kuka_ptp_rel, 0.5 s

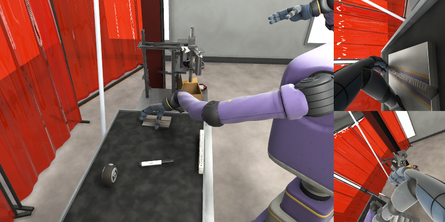R joints 99 37 -51 137 -113 89 -21, 371 -51 472, 30 90 -31, 86 -39 -32, 83, tips 17 -11 104, 26 92 107, 7 92 107. L joints 62 30 -71 52 8 -66 38, 645 440 17, -7 67 -74, -98 -18 -7, 83, tips 16 9 105, 26 -90 106, 7 -90 106. Torso joints 471. Camera -213 979 741, 67 -50 -55, -61 -79 -2

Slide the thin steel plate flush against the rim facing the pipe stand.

R: PTP_REL {A1 0.04, A2 -0.04, A3 -0.01, A4 -0.07, A5 0.02, A6 0.02, A7 -0.02}
L: PTP_REL {A1 -1.02, A2 -2.12, A3 -2.14, A4 9.87, A5 -1.03, A6 -10.86, A7 5.30}
L: GRIP(82.3)
